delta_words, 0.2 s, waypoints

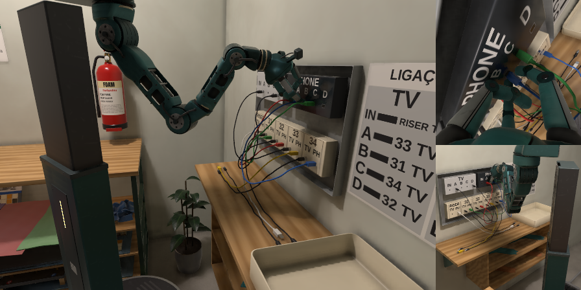R 260 94 802, 69 72 0, -71 69 -15, 29, tips 0 30 106, 20 11 154, -14 8 155. Base. Camera 493, 0 30 95, 100 -1 0

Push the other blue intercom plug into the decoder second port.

R right 1 tipaway 0 close 4t500500500i500500500m505497497
